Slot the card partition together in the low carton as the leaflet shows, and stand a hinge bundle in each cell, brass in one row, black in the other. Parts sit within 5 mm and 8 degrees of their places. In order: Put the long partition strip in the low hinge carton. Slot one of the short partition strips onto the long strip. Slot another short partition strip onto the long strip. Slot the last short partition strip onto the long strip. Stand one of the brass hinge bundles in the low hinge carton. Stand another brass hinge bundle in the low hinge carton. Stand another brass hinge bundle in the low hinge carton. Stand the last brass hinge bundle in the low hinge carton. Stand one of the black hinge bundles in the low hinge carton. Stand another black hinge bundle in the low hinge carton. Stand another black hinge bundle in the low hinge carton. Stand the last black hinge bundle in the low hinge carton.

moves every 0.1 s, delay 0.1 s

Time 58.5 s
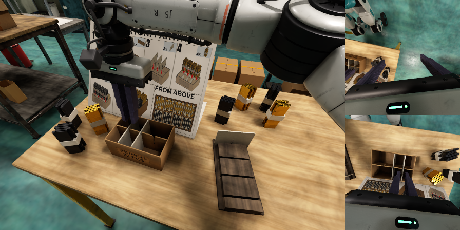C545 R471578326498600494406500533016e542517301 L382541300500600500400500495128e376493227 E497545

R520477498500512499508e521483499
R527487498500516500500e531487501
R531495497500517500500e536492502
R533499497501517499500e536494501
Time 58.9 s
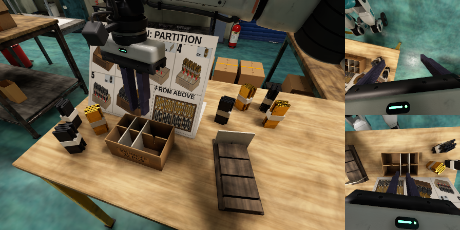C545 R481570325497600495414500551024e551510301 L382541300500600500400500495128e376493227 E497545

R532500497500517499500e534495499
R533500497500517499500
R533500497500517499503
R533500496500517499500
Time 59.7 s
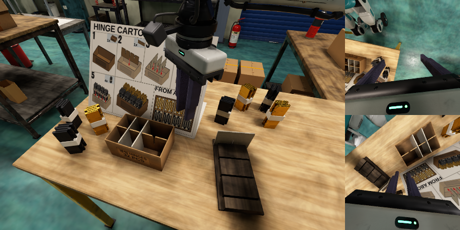C545 R510570322497600499451500587027e581507298 L382541300501600500400501495128e376493227 E497545

R533500496500517498500
R534500496499517498500e526496486
R534500496499517499500
R533500496500517499500
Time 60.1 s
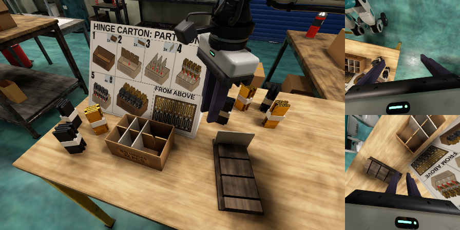C545 R525570321498600499475500597027e594506292 L382541300501600500400501495128e376493227 E497545

R533500496500517499500
R533500496500517499500
R533503496499516498500
R530509497499512499500
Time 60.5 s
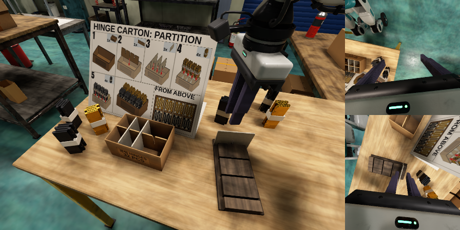C545 R539570319499600500501500600027e606507285 L382541300500600500400500495128e376493227 E497545

R526515498500507499500
R517524498500503499500e513509492
R508529498e506509498
R503528499e503509501
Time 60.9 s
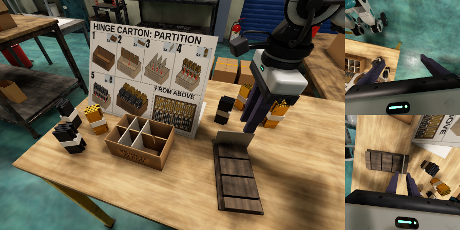C545 R549578318500600500511500599027e613511280 L382541300500600500400500495128e376493228 E497545

R501524501
R500517501
R500512500
R500507500
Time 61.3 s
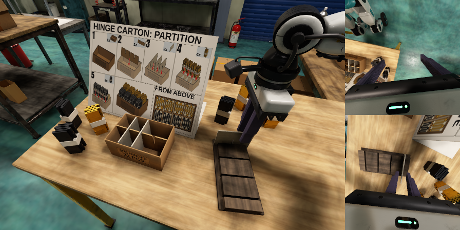C545 R549588318500600499511501599027e614514281 L382541300500600500400500495128e376493227 E497545

hold
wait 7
R500500499500500500487
hold
R500500499
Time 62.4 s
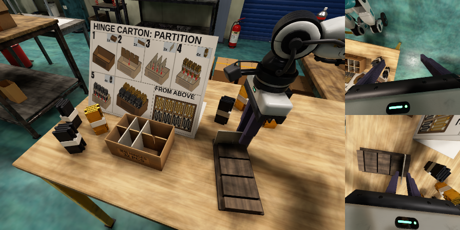C545 R549589318500600500511500599027e614515281 L382541300500600500400500495128e376493227 E497545

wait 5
R500500500500500500486
hold
hold
hold
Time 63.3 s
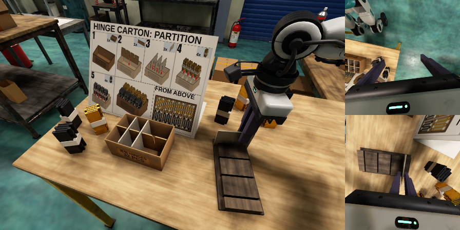C545 R549589318500600500511500599014e615515281 L382541300500600500400500495128e376493227 E497545

hold
hold
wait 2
R500496500
R500491500
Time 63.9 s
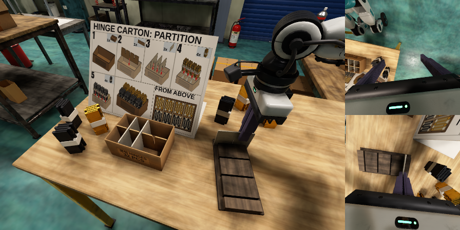C545 R549589318500600500511500599002e615515281 L382541300500600500400500495128e376493227 E497545

R500487500
R500484500
R500479500
R500475499
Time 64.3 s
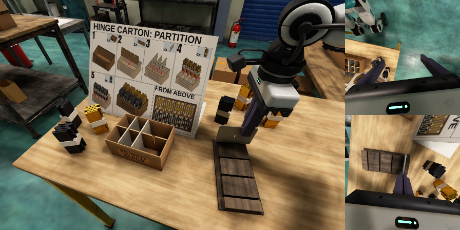C545 R549582317500600500511500599002e615513280 L382541300500600500400500495128e376493227 E497545

R500474499
R500473501500499500500
R497474501500495500500e495488499
R492476501500489500500e491487502
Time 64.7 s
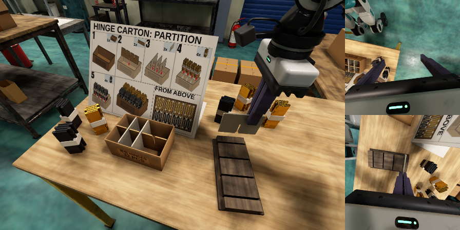C545 R549571318500600500509500600002e614510279 L382541300500600500400500495128e376493227 E497545

R485482500500485499500
R480487501500483500500
R476493502500482500500
R474498502499482500500
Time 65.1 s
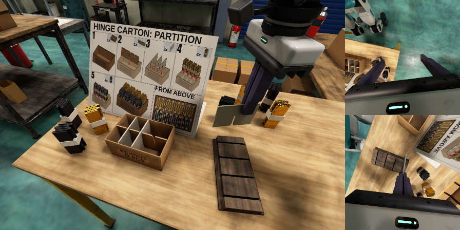C545 R542563318500600500486500599002e609505282 L382541300500600500400500495128e376493227 E497545

R473500502500483500500
R474500502500483501500
R473500502500482501500
R472500502500482500500
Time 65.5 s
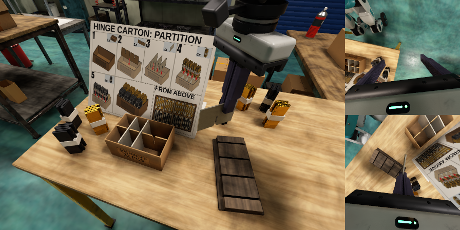C545 R530563319500600499460501592002e600504288 L382541300500600500400500495128e376493227 E497545

R472500502501482500500e477496510
R473499502501482501500
R474499501500482501500
R474500502500483500500
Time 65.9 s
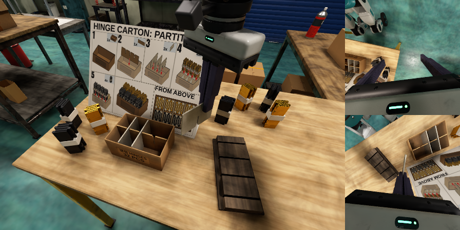C545 R518562319500600500436500577002e590503293 L382541300500600500400500495128e376493228 E497545

R473501502500483500500
R473501501500482500500
R473500502500482500500
R473500502500482501500
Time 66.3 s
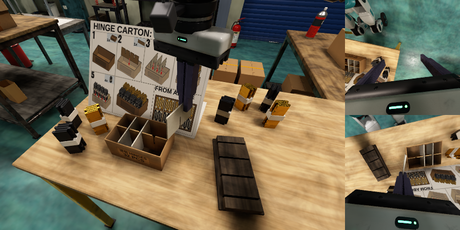C545 R507563320501600499418501557002e579504297 L382541300500600500400500495128e376493227 E497545

R473500501501482501500
R473501501501484501500
R474505501500489500500
R478510502500494500500e479502502
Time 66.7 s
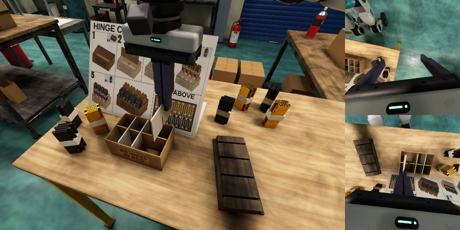C545 R495563320501600500406501535002e568505300 L382541300500600500400500495128e376493228 E497545

R487514502
R495515501
R499514500
R500511499
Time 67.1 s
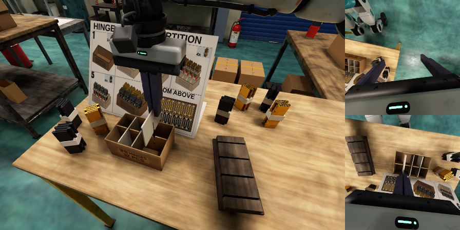C545 R490569321501600500405501532002e562507301 L382541300500600500400500495128e376493227 E497545

hold
hold
hold
hold
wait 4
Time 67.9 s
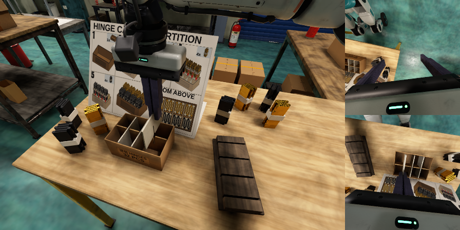C545 R490571321501600500405501532002e562508301 L382541300500600500400500495128e376493227 E497545

R500501499
R500502499
R500502499
hold
R499501499500501500500
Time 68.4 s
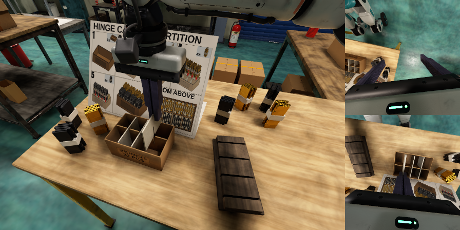C545 R490572320501600500405501532002e562508301 L382541300500600500400500495128e376493227 E497545

hold
R500500500
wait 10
R500501500
R500502500
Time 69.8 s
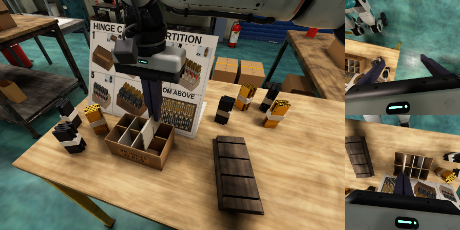C545 R490572320501600500405500533002e562509301 L382541300500600500400500495128e376493227 E497545

R500502500
R500503500
R500503499
R500504499
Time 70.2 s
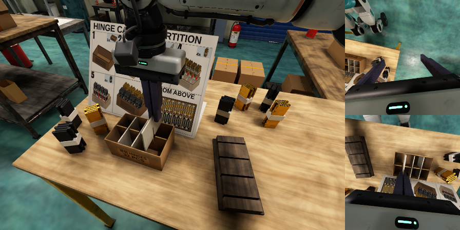C545 R490573320501600500405500533002e562509301 L382541300500600500400500495128e376493227 E497545

R500505500
R500506500
R500506500
R500507500
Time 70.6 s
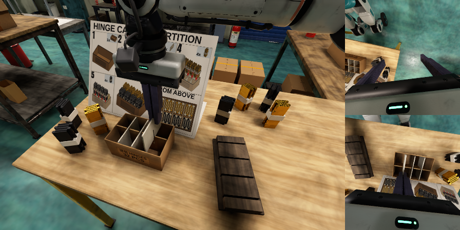C545 R490575320501600500405501532002e562510302 L382541300500600500400500495128e376493227 E497545

R500507500
R500507500
R500506500
R500505500
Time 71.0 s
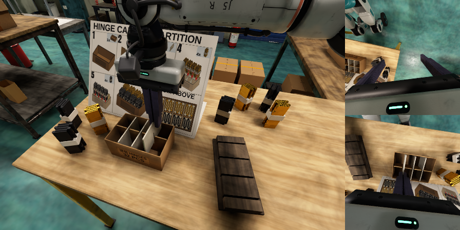C545 R490578320501600500405501533002e562511302 L382541300500600500400500495128e376493227 E497545

hold
hold
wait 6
R500501500
R500502501
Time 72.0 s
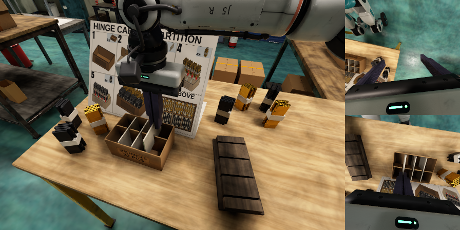C545 R490579320501600500405500533002e563512302 L382541300500600500400500495128e376493227 E497545

R500503501
R500503501
R500503500
R500503500
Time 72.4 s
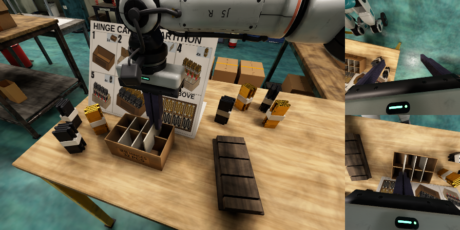C545 R490580321501600500405500533002e562513303 L382541300500600500400500495128e376493227 E497545

R500504500
R500504500
R500505500
R500506500
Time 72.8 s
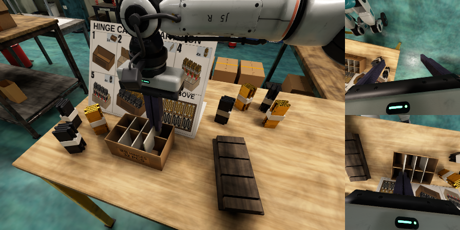C545 R490582320501600500405500532002e562513303 L382541300500600500400500495128e376493227 E497545

R500506500
R500506500
R501507501
R501508501
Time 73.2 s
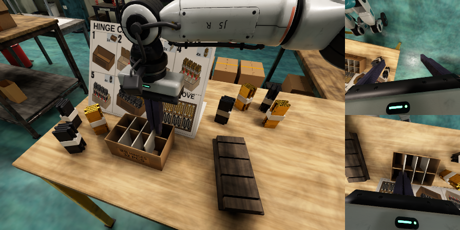C545 R490585320501600500405501533002e563515303 L382541300500600500400500495128e376493227 E497545

R500508500
R500507499
R500505500
R500505501
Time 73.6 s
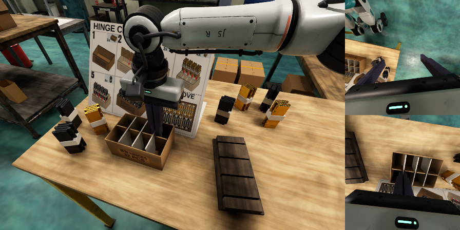C545 R490588320501600500405501533002e563516304 L382541300500600500400500495128e376493227 E497545

R500505501
R500504500
hold
R500501500
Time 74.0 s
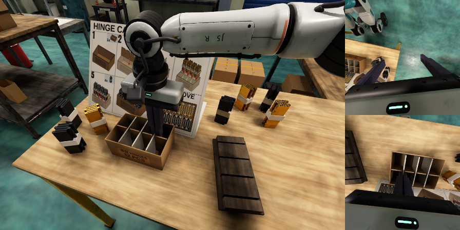C545 R490590321501600500405500533002e563517304 L382541300500600500400500495128e376493227 E497545

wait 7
R500501500500500500515
R500501500500500500514
hold
hold
hold
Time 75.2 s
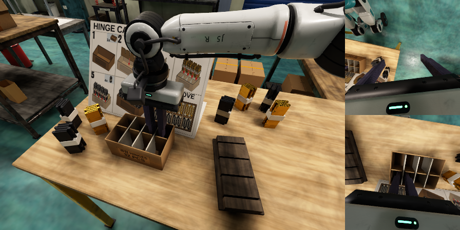C545 R490590321501600500405500533017e563517304 L382541300500600500400500495128e376493227 E497545

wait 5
R500496500
R500491500
R500485500
R500480500
